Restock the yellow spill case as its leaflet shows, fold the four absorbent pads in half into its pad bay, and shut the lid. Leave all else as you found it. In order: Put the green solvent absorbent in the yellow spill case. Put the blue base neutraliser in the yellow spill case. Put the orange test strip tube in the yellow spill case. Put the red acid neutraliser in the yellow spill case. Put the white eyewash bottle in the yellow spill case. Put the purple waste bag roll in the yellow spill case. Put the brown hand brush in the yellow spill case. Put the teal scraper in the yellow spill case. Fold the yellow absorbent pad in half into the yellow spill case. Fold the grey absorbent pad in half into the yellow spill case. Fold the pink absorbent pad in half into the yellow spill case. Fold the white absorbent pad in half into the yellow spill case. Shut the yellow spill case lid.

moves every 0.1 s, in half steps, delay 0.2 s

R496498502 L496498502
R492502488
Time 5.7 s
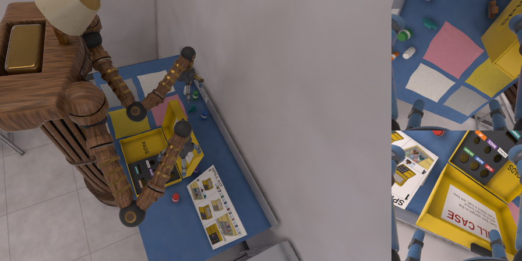C560 R514793377500600500477500597195t500390679i609500679m500609679r391500679e464763296 L518794495500600500523500403195t500610679i610500679m500390679r390500679e453765425

R483508465
R476510449
R472512443 L496498500
R474512443
R476512441
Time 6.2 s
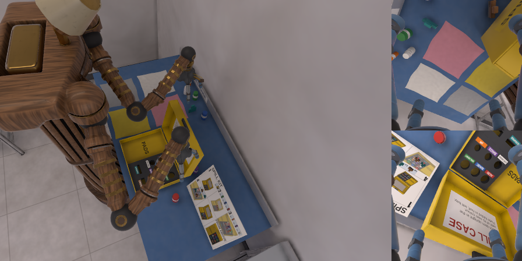C560 R510795368500600500477500597195t500390679i609500679m500609679r391500679e456764292 L518794495500600500523500403195t500610679i610500679m500390679r390500679e453765425

R478514439
R475516435e421512487
R473516429
R471516425
R469516423
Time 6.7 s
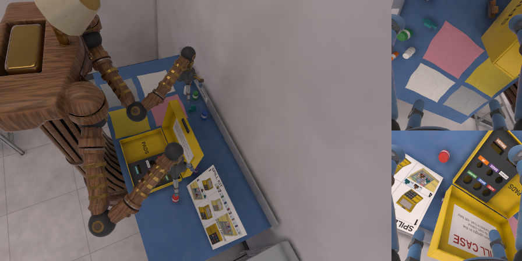C560 R504800351500600501476499597195t500390679i609500679m500609679r391500679e434766287 L518794495500600500523500403195t500610679i610500679m500390679r390500679e453765425

R469518421
R469518421
R471516423
R471514425
R471512427e438502508
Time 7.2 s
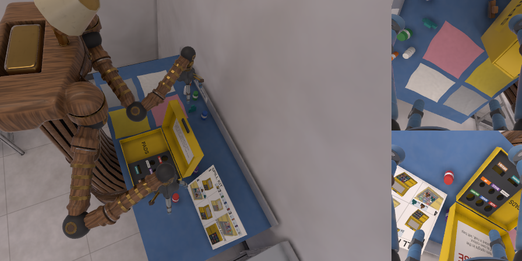C560 R497805329500600501476499597195t500390679i609500679m500609679r391500679e410767285 L518794495500600500523500403195t500610679i610500679m500390679r390500679e453765425

R471512431
R473514435e452508512
R476516439e463530521
R476516443e469534523
R476516447e471514515
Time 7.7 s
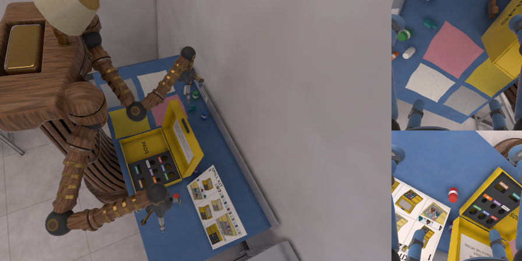C560 R490809309500600501476499597195t500390679i609500679m500609679r391500679e393767288 L518794495500600500523500403195t500610679i610500679m500390679r390500679e453765425

R478512449e472498507
R485508465
R491502486
hold
hold
